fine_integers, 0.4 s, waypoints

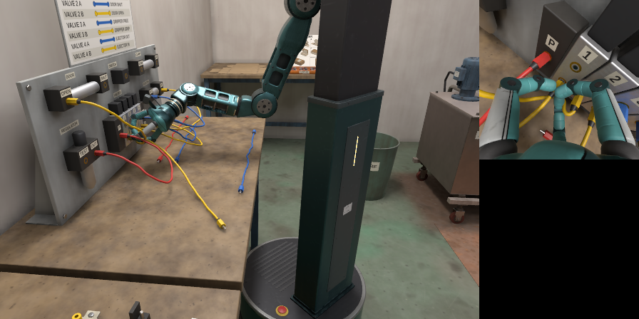R 329 510 913, 34 80 -50, 90 -44 -8, 5, tips 0 -14 138, 2 1 129, -14 8 138. Base. Camera -690 864 1290, 71 -56 -42, -62 -78 -2
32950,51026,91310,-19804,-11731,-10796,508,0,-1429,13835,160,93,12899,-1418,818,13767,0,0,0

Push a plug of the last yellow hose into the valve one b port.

33415,51169,91459,-19769,-11711,-10966,2041,0,-1860,13696,1543,940,13698,-1616,918,13664,10,2,-7
